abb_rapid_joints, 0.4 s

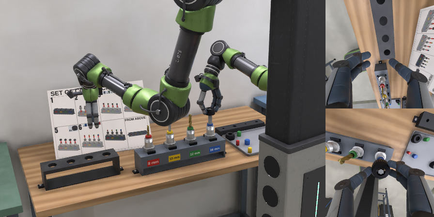R joints -8 4 102 41 -104 99, 472 -97 1028, 0 0 -100, 17 -98 0, 33, tips 0 -24 145, 12 25 147, -12 26 147. L joints 23 12 98 28 -81 137, 559 368 1057, -1 0 -100, 92 -39 0, 41, tips 0 29 145, 12 -28 147, -12 -29 147. Torso joints 821. Base. Camera -957 954 1690, 81 -47 -35, -51 -86 -3
T_ROB_R: MoveAbsJ [-7.6,4.3,102.1,41.4,-103.8,98.8], vmax, fine, tool0;
T_ROB_R: g_MoveTo 33.0;
T_ROB_R: Set_thumb [0.0,-24.4,144.9];
T_ROB_R: Set_index [11.5,25.1,147.0];
T_ROB_R: Set_middle [-11.5,26.3,146.5];
T_ROB_L: MoveAbsJ [22.9,11.6,97.8,27.9,-80.6,136.8], vmax, fine, tool0;
T_ROB_L: g_MoveTo 40.8;
T_ROB_L: Set_thumb [0.0,29.3,145.0];
T_ROB_L: Set_index [11.5,-28.3,146.8];
T_ROB_L: Set_middle [-11.5,-28.7,146.6];
Set_torso [821.0];
Set_base [0.0,0.0,0.0];

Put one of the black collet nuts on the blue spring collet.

T_ROB_R: MoveAbsJ [-8.3,7.2,91.0,39.3,-110.0,78.1], vmax, fine, tool0;
T_ROB_R: g_MoveTo 18.5;
T_ROB_R: Set_thumb [0.0,-15.4,142.9];
T_ROB_R: Set_index [11.5,14.1,144.0];
T_ROB_R: Set_middle [-11.5,16.3,144.5];
T_ROB_L: g_MoveTo 41.1;
T_ROB_L: Set_thumb [0.0,29.4,145.0];
T_ROB_L: Set_index [11.5,-28.6,146.9];
T_ROB_L: Set_middle [-11.5,-29.7,146.5];
Set_base [-0.1,-0.1,0.0];
